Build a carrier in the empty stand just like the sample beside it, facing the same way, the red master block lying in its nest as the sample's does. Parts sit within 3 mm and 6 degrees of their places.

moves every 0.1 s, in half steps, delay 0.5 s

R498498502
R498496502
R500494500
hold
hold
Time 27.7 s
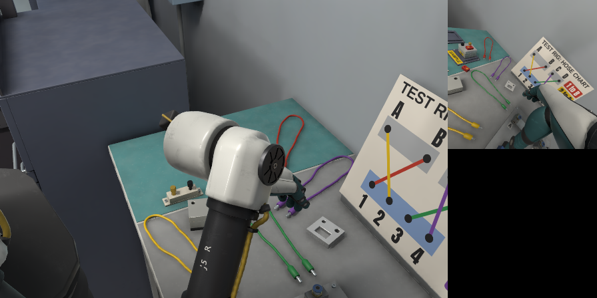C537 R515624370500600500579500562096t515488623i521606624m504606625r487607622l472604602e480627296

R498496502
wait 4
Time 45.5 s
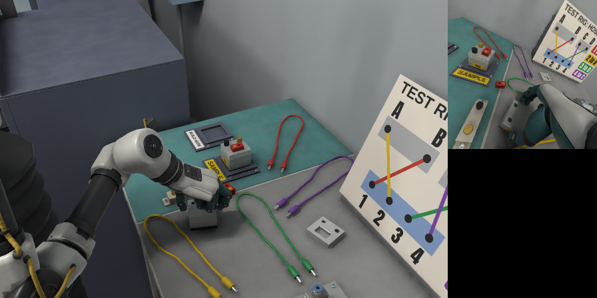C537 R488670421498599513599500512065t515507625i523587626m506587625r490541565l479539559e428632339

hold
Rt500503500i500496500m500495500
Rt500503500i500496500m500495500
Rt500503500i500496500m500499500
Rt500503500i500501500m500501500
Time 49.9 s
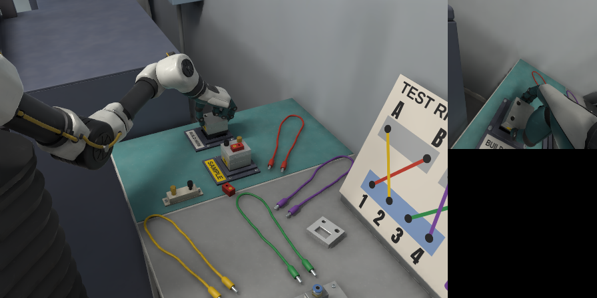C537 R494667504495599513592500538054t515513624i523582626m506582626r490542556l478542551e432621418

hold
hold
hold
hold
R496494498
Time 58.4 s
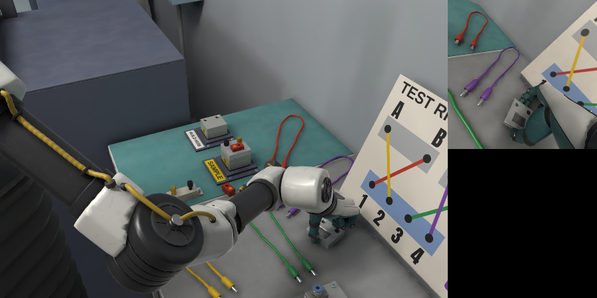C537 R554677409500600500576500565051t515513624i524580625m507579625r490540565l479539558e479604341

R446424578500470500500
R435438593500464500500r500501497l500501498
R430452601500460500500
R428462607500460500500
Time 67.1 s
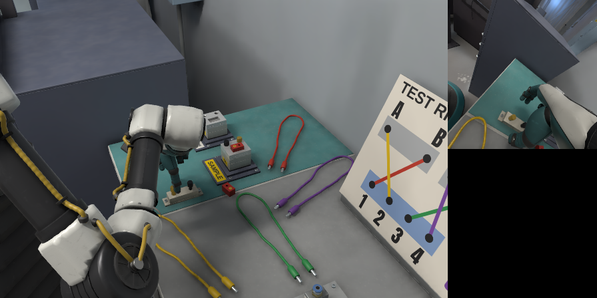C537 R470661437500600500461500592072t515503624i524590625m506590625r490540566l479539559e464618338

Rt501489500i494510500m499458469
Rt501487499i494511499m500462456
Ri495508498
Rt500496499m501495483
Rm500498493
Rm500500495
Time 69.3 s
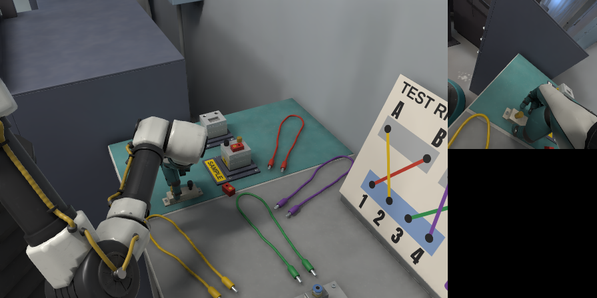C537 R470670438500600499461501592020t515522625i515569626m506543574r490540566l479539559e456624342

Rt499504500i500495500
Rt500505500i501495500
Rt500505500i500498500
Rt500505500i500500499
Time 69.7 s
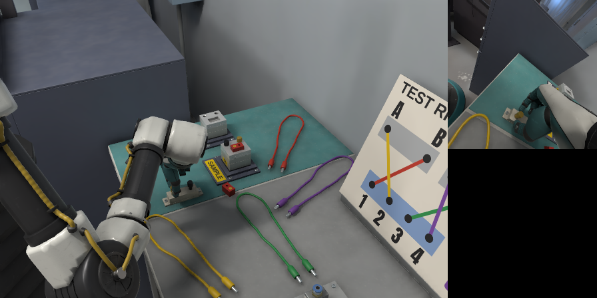C537 R470670438500600500461501592008t515529624i516561625m507543574r490540566l478539559e456624342

Rt500503499i500494498r500500499l501500499
Rt501507498i502489497m500500497r500500497l501501498
Rt501511496i502485495l501500497
Rm500500497r500500497l501500497
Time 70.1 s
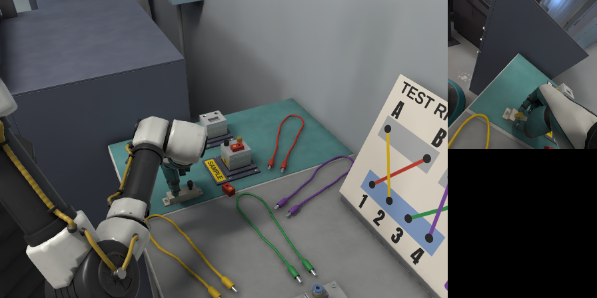C537 R470670438500600500461501592004t515532624i516559626m506543574r490540566l478539560e456624342

Rt501512496i502486495m500500497r500500497
Rm500500497r500500497l500500498
Rm500500497r500500497l500500498
Rm500500497r500500497l500500498
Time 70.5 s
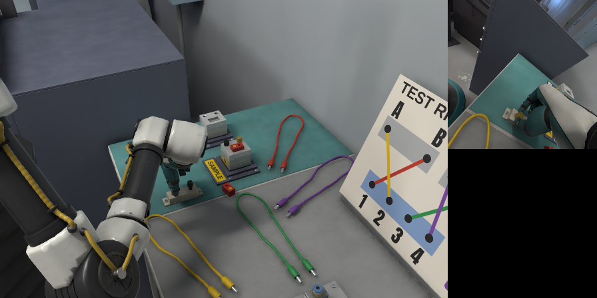C537 R470670438500600500461501592002t515534625i516558626m506544573r490540565l479539559e456624342

R500494500
R498476500t501510497i502488496m500500497r500501497l500501498
R498454502m500500497
R500434506t501509497i502489496m500500497l500501498
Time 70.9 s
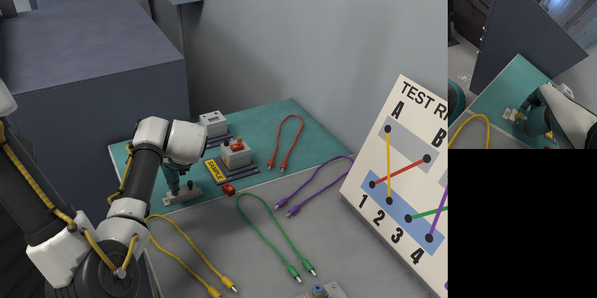C537 R470670438500600500461500592002t515534624i516557626m506544569r490540561l479539555e456624342

R503424516m500501498r499501499l500501499
R514418549500504500500i502490497
R526420584500508500500i501491497m500501499r499501499l500501499
R537434615502512500500r500501499
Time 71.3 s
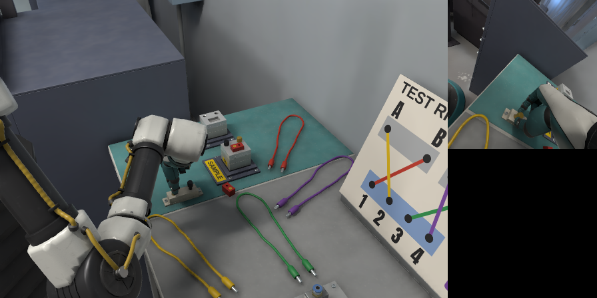C537 R470668438500600500461500592002t515534624i516557626m507544566r491541558l479540553e457623341

R540452627500514500500
R544466636500514500500
R544474638500514500500
R544484636500514500500
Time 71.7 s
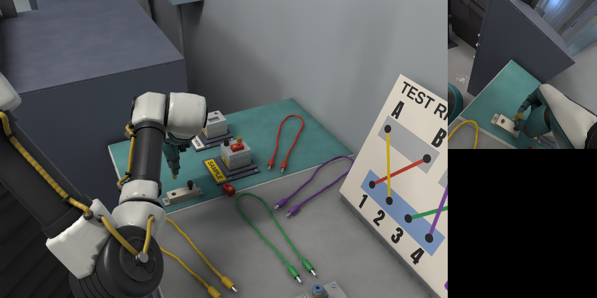C537 R472654442501600500463500593003t515533624i516557626m507545563r490542557l478541551e464619343

R544492636500514498500
R544500636500514498500
R544506634500514496500
R539518619500514498500
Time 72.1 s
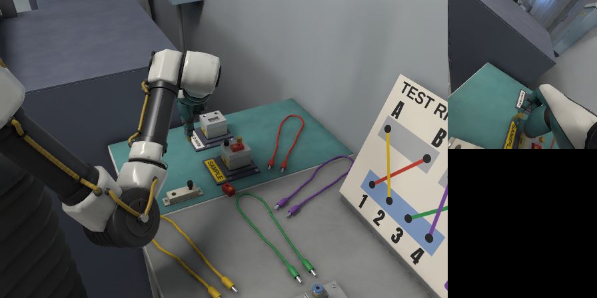C537 R481646466500600500471500596003t515533624i516557626m507545563r490542556l478542551e459628374

R534530601502512496500t501509498r500501500
R521540562
R510542527502504496500
R502532502
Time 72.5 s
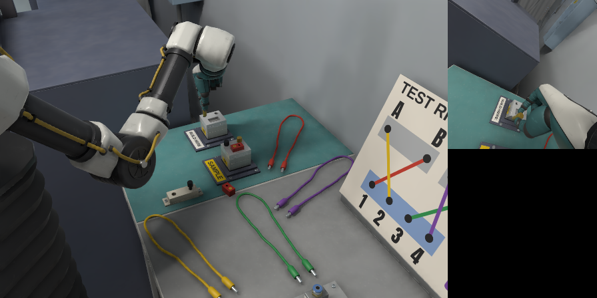C537 R489645492499600499479500598003t515533624i516557626m507545563r490542556l478542551e454622404

R500516496
hold
hold
hold
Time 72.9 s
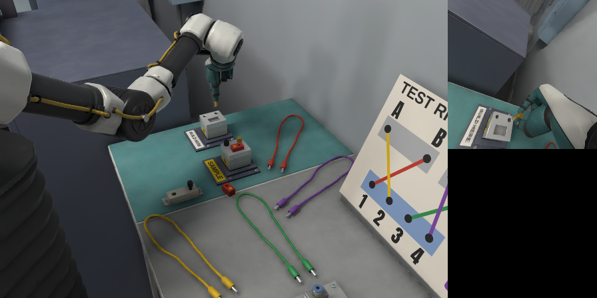C537 R495652509499600499485500599003t515533624i516557626m507545563r490543556l478542551e453608423

hold
hold
hold
R498494496
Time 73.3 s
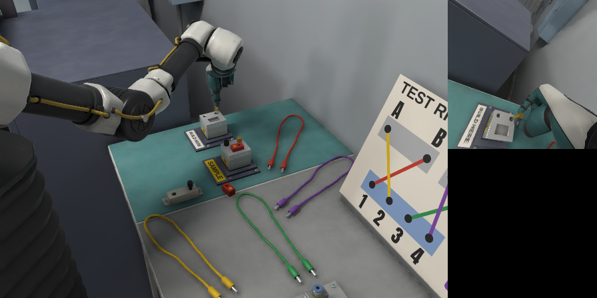C537 R496654509500600500486500599003t515533624i516557626m507545563r490543556l478542551e453609423

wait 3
R494500498
R494502498
R494504500
R496502500
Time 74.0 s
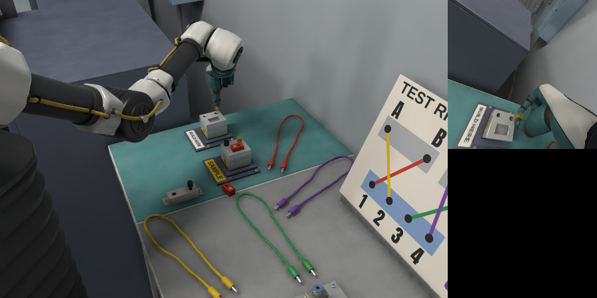C537 R496654509500600500486500599003t515533624i516557626m507545563r490543556l478542551e453609422

R496502500
R496504498
hold
hold
hold
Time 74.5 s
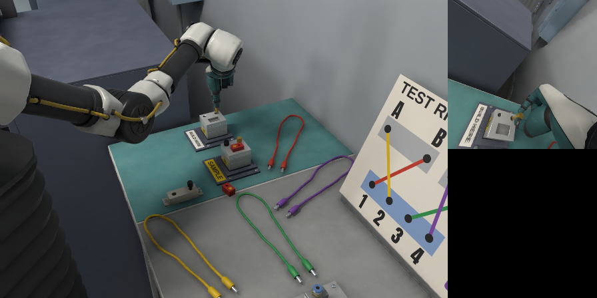C537 R495655509500600500486500599003t515533624i516557626m507545563r490543556l478542551e453610422

R498496500
R498500500
R500504500
R500508500
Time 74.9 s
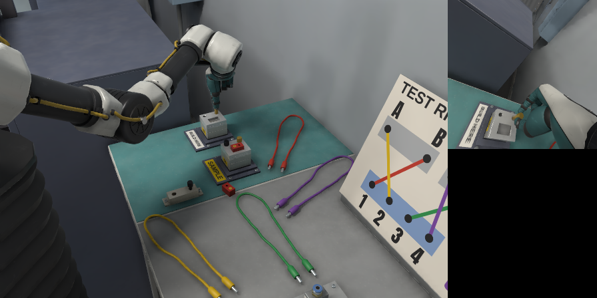C537 R495656509500600500486500599003t515533624i516557626m507545563r490543556l478542551e453610422

R498510498
R498510498
R496510498
R498510498
R498494498t500503499i501496499
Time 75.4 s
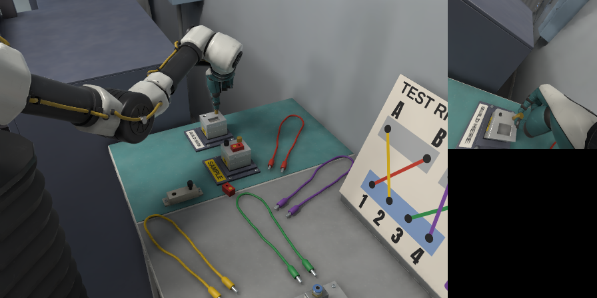C537 R495657509500600500486500599003t515533624i516557626m507545563r490543556l478542551e453610422

Rm500500501l500500501
Rt499502499
Rt500503499i500497499
hold
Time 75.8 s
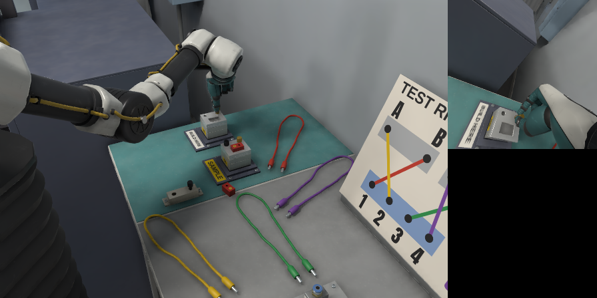C537 R495660509500600500486500599000t516539623i517551624m507545563r490543556l478542551e453610422

hold
Rt500501500i500499500r500499501
Rt499497502i499504502m500499505r500498505l501498503
Rt499502501i500500501m499498511r500497510l501497508
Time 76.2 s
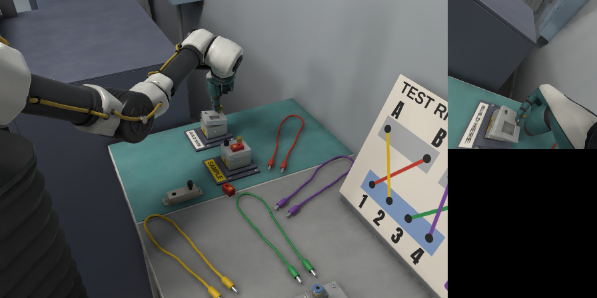C537 R495659509500600500486500599000t516539623i517550624m507545563r490543556l478542551e453609422

hold
Rt500503500i500501500
R498498498t500505498i500496498m500501500r500500501
Rt500504498m501500497r500500497l500501498
R498500498t500504499
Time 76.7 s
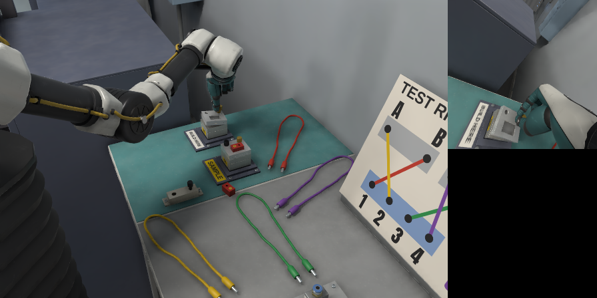C537 R495659509500600500486500599000t515537624i517552625m507544567r490542559l479540553e453609422

R498500498t500504499m500500497r500500497l500500497
R498502498m500500497r500501498l500501498
R500504500r500501498
R500504500
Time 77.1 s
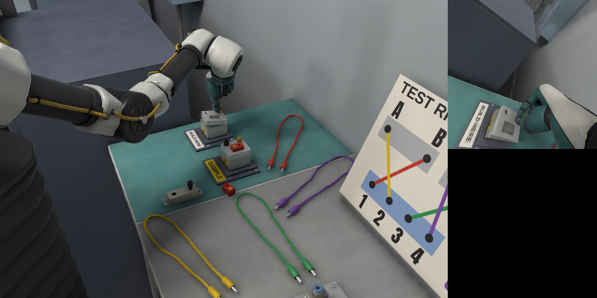C537 R495659509500600500486500599000t515539625i517552625m506543574r490540566l479539559e453609422

R500506500l500500499
R500508500
R498496500t500505498i501495499m500500499r500500499
Rm500501498r500501498l500500499
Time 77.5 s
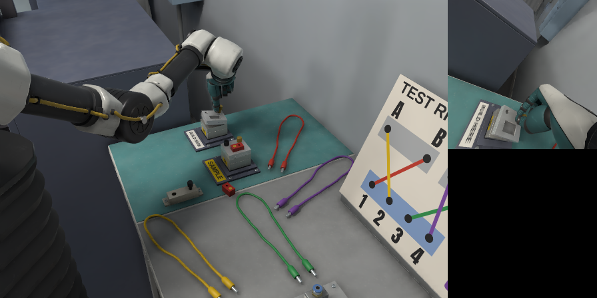C537 R495660509500600500486500599000t515539624i517551625m506544569r490541562l479540556e453609422

hold
Rm500500498
Rm500500499
Rl501501499
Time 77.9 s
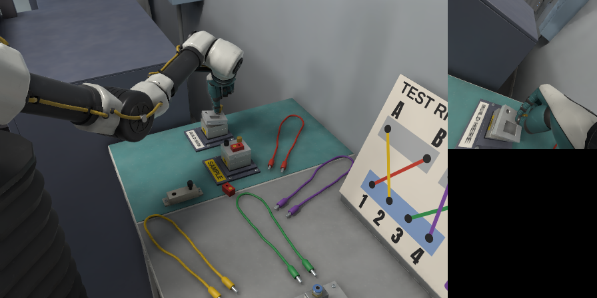C537 R496661509500600500486500599000t516539624i517551625m507543569r490541561l478540555e453609423

Rt500506498
Rr499500499l500500499
Rt500502499i500499499m500500501r500500501l500500501
R498496498t500494500i499508500m500499505r500498503l501498503
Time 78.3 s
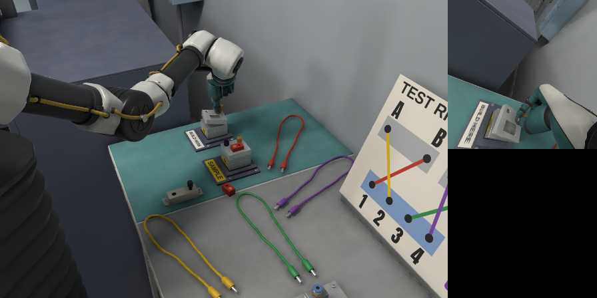C537 R496660509500600500486500599000t516539624i517550625m507544567r490542559l478540554e453609423

Rt500489500i498517501m500500506r500498504l501498504
Rt499488501i498515501m500500506r500498504
Rt499491501i499510500m500500502r500499503
Rt499496500i499503499m500500502r500500502l500500503
Rt500499500l500500502
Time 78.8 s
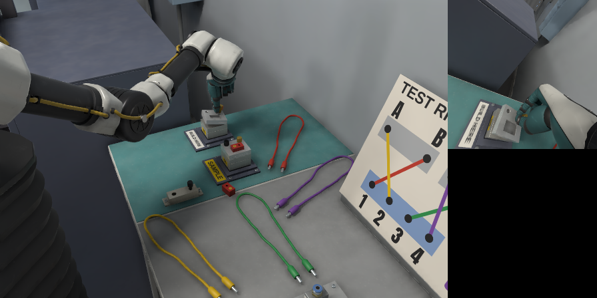C537 R496660509500600500486500599000t516539624i517551625m507544567r490542559l479541554e453609423

Rt500501500r500501501
R498486500r500501501
R498476500i500499501
R498468500
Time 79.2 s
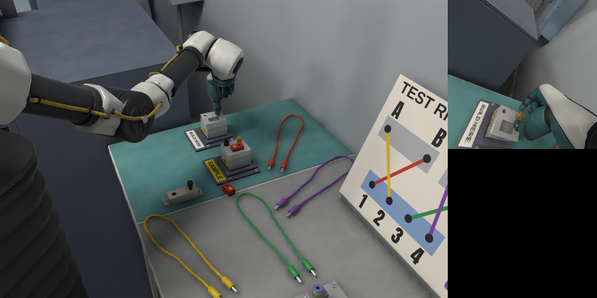C537 R496660509500600500486500599013t515527625i515566626m507544573r490539564l479539557e453609422

R496468498
R496476498
hold
hold
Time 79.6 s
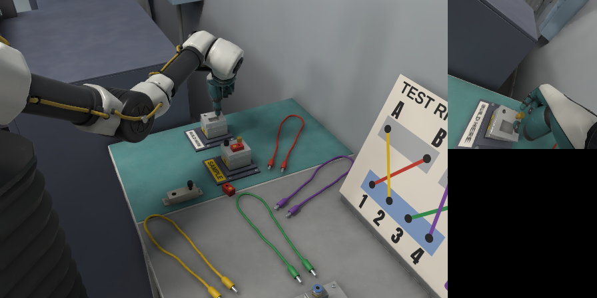C537 R496660509500600500486500599014t515527625i515567625m507544574r490540565l479539559e453609422

hold
R502500502t500499500i500501500
R506504504
R506516502
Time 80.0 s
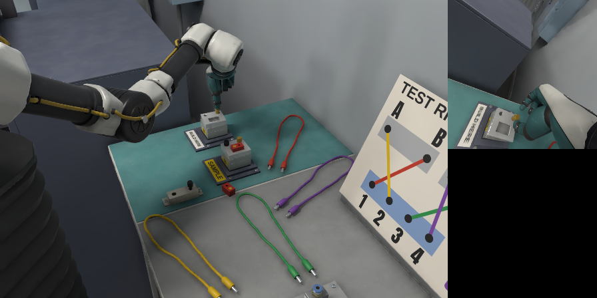C537 R496655509500600500486500599013t515527625i515567626m507544574r490540566l479539559e453609422

R502524500
R498520498
hold
R496498500
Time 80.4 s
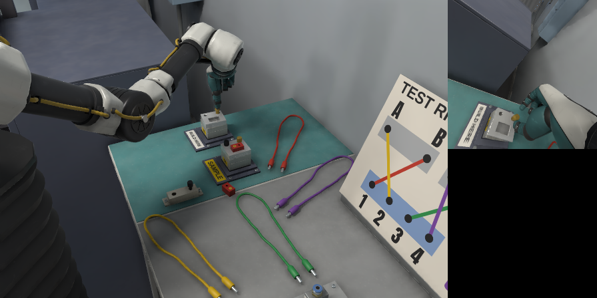C537 R496655509500600500486500599014t515527625i515567626m507544574r490540566l479539559e453609422

hold
hold
Rt500506500i501493500
hold
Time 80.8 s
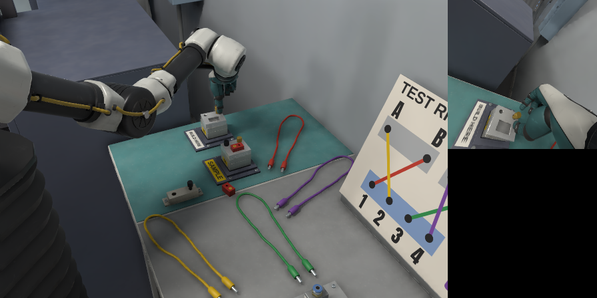C537 R497659509500600500486500599015t515526625i515567626m507544574r490540566l479539559e454608423

Rt500506500i501492500
Rt500505500i500493500
Rt500505500i500493500
Rt500500499i501492499
Rt500505498i501494497
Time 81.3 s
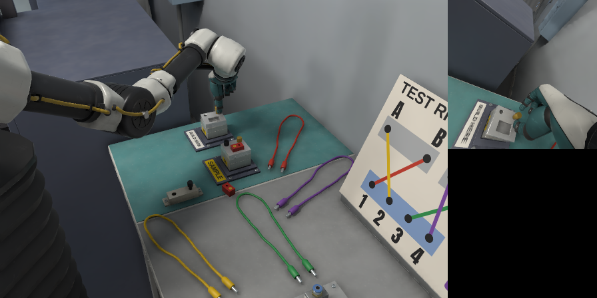C537 R497660510500600500486500599010t515529625i515564626m507544574r490540566l479539559e454608424

Rt501511497i502489496m500500497r500500497l500501498
Rt501508498i501495498l500500497
Rt500504500i500498500m500500497r500500497
R496498498m500500497r500500497l500500498
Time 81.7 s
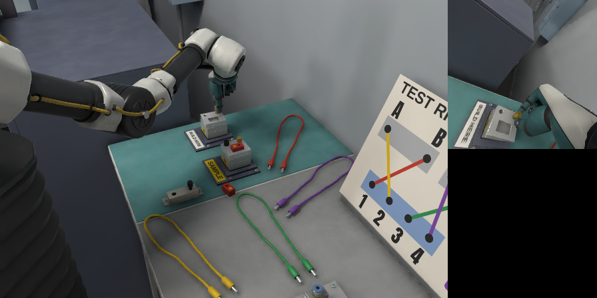C537 R497659510500600500486500599003t515533625i516557627m507544574r490540566l479539559e454608424

Rt500502501i500500501m500500503r500500503l500500503
Rt500504501
Rt500495500i499507501r500500502l500500502
Rt501486499i498519500r500500501l500500501
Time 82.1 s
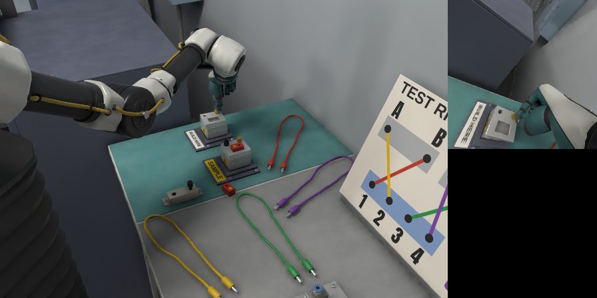C537 R497659510500600500486500599000t515538623i517550625m507544571r490540563l479539557e454608424

Rt501484499i498519500
Rt501487499i499510499
Rt500497500i500501500
Rt500502501i500498500
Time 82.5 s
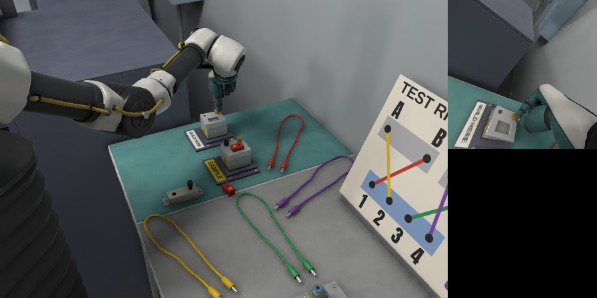C537 R497659509500600500486500599000t514539625i517552626m507544574r490540565l479539559e454608424

R498494498
R498484498
R498474500
R498466500
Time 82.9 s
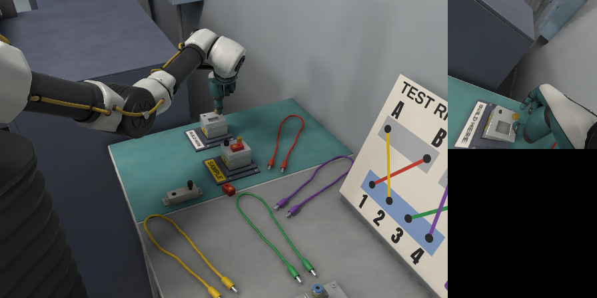C537 R497660509500600500486500599018t515523624i515568625m507544574r490540566l478539560e454608423

R496468498
R498476498
hold
hold
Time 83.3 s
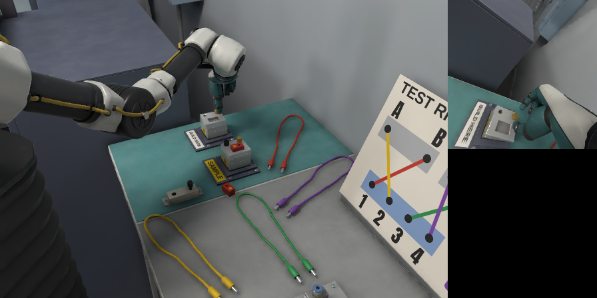C537 R497658509500600500486500599015t515526625i515567626m507544574r490540566l478539560e454608423

R496496500
hold
R493494485500498500500t500501500i500499500
R487496459500496500500
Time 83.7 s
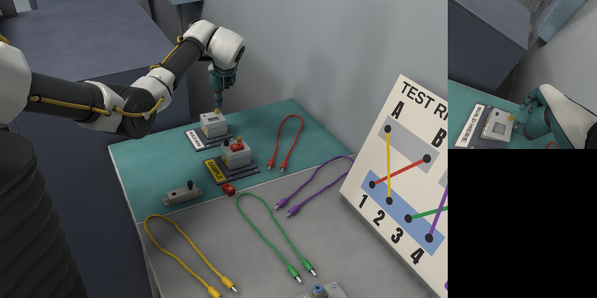C537 R497654509500600500486500599014t515526625i515567626m507544574r490540566l478539560e454608423

R482496426500492500500
R474496398500490500500
R469496377500486500500
R464498367500484502500
R464500363500484502500
R465502361500484502500
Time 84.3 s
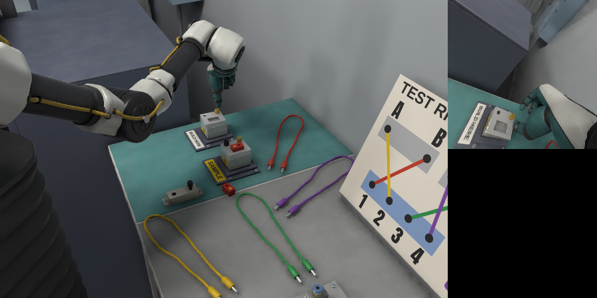C537 R496654507500600500485500599014t515527625i515567626m507544574r490540566l478539560e454610421

R465506361498486502500
R466510363498486502500
R466516369498486502500
R469524381500486502500
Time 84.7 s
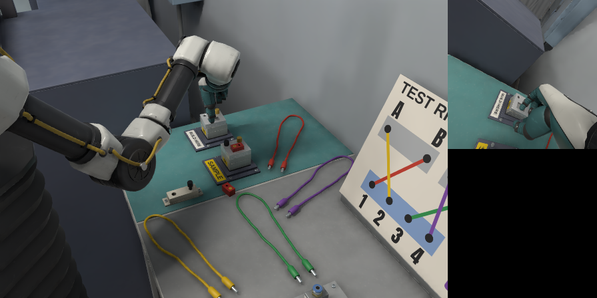C537 R490653483500600501476499597013t515527625i515566626m507544574r490540566l478539560e456626393

R473532410500488502500
R484538449
R493534481
R498522498
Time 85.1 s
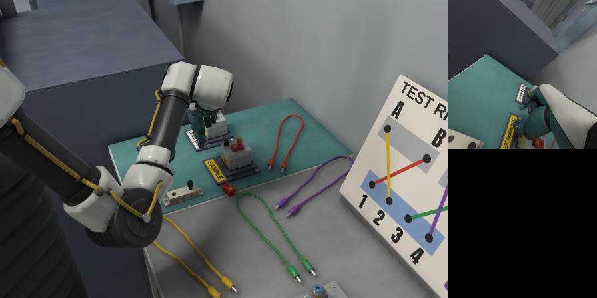C537 R485655460501600500468500595013t515527625i515566626m507544574r490540566l478539560e461627369

hold
hold
hold
hold
